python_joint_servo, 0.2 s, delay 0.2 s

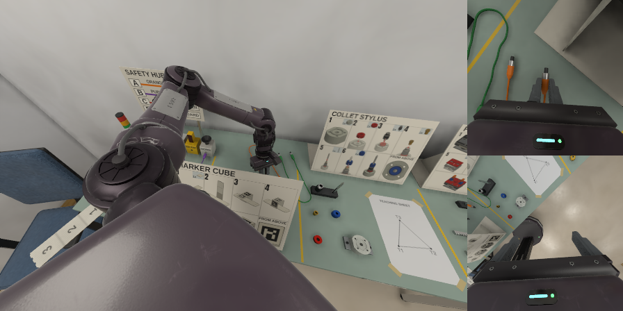R joints -16 146 26 94 -84 52 118, 459 -339 456, 0 0 -100, 0 -100 0, 110. L joints 88 54 -117 93 -55 16 20, 453 238 53, -11 -32 -94, -94 33 0, 13. Torso joints 836. Base. Head 49 52. Camera 108 55 681, 41 47 -79, 75 -66 0
right.servo_j([-0.277, 2.543, 0.450, 1.636, -1.464, 0.914, 2.063])
right.gripper.move(0.110)
left.servo_j([1.536, 0.943, -2.037, 1.618, -0.962, 0.280, 0.346])
left.gripper.move(0.013)
torso.move(0.836)
base.move(0.000, 0.000, 0.000)
head.move(0.851, 0.902)

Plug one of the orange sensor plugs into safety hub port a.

right.servo_j([-0.281, 2.545, 0.449, 1.632, -1.462, 0.915, 2.061])
left.servo_j([1.534, 1.358, -1.999, 1.853, -0.947, 0.167, 0.537])
left.gripper.move(0.000)
head.move(0.849, 0.902)
